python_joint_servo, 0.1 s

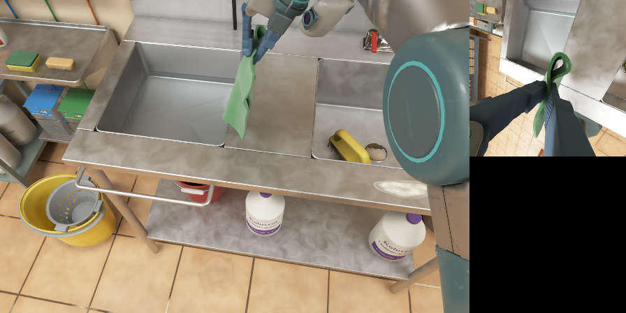R joints -17 49 57 -154 -69 8, 703 314 1137, -1 42 -91, 0 -91 -42, 4. Torso joints 263. Camera 162 234 1623, 52 13 -85, 17 -98 -4
arm.servo_j([-0.299, 0.848, 0.996, -2.689, -1.203, 0.147])
arm.gripper.move(0.004)
torso.move(0.263)

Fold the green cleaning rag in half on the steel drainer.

arm.servo_j([-0.321, 0.847, 0.980, -2.709, -1.211, 0.179])
arm.gripper.move(0.000)
